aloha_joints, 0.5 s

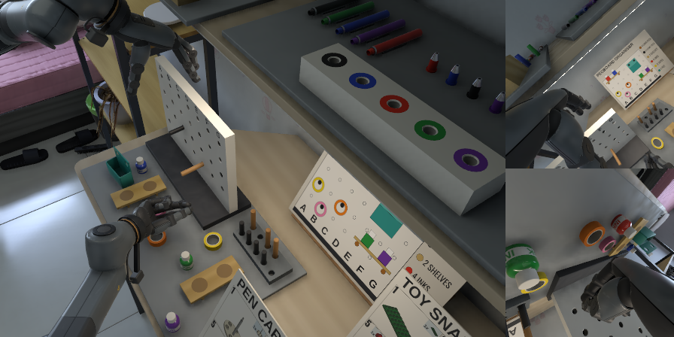R joints 48 61 -81 108 -27 -25 -11, 621 -79 99, 100 1 -9, -6 85 -52, 0, tips 17 42 123, 24 51 124, 6 48 123, -14 43 56. L joints 97 32 -53 83 63 -99 65, 630 -38 432, 0 0 -100, -100 0 0, 96, tips 17 13 122, 29 -106 123, 6 -107 125, -18 -107 121. Torso joints 730. Camera 476 -727 921, 30 62 -73, 90 -44 0
[1.691, 0.555, -0.929, 1.456, 1.096, -1.733, 1.133, 1.00, 0.017, 0.013, 0.122, 0.029, -0.106, 0.123, 0.006, -0.107, 0.125, -0.018, -0.107, 0.121, 0.834, 1.071, -1.407, 1.885, -0.467, -0.443, -0.200, 0.00, 0.017, 0.042, 0.123, 0.024, 0.051, 0.124, 0.006, 0.048, 0.123, -0.014, 0.043, 0.056, 0.730]

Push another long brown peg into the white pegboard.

[1.691, 0.555, -0.929, 1.456, 1.096, -1.733, 1.134, 1.00, 0.017, 0.013, 0.122, 0.029, -0.106, 0.123, 0.006, -0.107, 0.125, -0.018, -0.107, 0.121, 0.874, 1.037, -1.435, 1.785, -0.553, -0.306, -0.299, 0.00, 0.019, 0.056, 0.117, 0.023, 0.043, 0.121, 0.006, 0.043, 0.120, -0.013, 0.042, 0.057, 0.730]
